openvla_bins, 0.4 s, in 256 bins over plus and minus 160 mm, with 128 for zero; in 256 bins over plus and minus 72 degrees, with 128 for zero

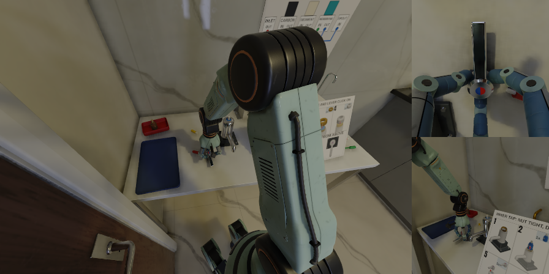R 17 85 744, 0 67 74, -93 -27 24, 24, tips 0 -20 145, 18 10 145, -17 10 146. Base. Camera 632, 0 -67 -74

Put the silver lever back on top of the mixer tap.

128 115 113 128 128 128 17 128 130 126 126 126 125 130 126 125 128 128 128
